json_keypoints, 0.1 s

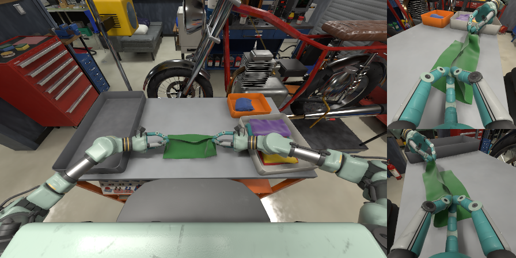R 444 -107 960, 31 88 -35, 73 -46 -50, 0, tips 0 -6 149, 6 5 148, -8 7 149. L 441 135 961, 34 -87 -35, -72 -48 50, 0, tips 0 6 148, 5 -7 148, -7 -7 148. Base. Head 0 52. Camera 100 0 1490, 61 0 -79, 0 -100 0
{"right": {"points": [406.5, -212.4, 1002.9, 436.7, -102.0, 965.3, 451.3, -111.2, 955.3], "thumb": [0.0, -5.6, 148.5], "index": [5.8, 5.0, 147.7], "middle": [-7.6, 6.9, 148.9]}, "left": {"points": [399.6, 239.9, 1003.0, 433.3, 130.6, 965.6, 447.7, 140.3, 955.5], "thumb": [0.0, 5.5, 147.6], "index": [5.3, -6.6, 147.7], "middle": [-6.8, -6.8, 147.8]}, "base": [0.0, 0.0, 0.000], "head": [0.000, 0.907]}

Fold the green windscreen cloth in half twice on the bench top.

{"right": {"points": [422.0, -204.6, 1002.8, 451.8, -95.4, 959.2, 473.3, -115.6, 938.1], "thumb": [0.0, 14.2, 136.9], "index": [-14.5, -8.4, 132.8], "middle": [15.5, -8.9, 133.0]}, "left": {"points": [414.2, 232.7, 1002.5, 448.8, 125.8, 957.2, 467.3, 144.5, 938.7], "thumb": [0.0, -11.7, 137.8], "index": [-14.5, 8.1, 132.7], "middle": [11.5, 6.6, 133.2]}, "base": [0.0, 0.2, 0.000], "head": [-0.001, 0.907]}
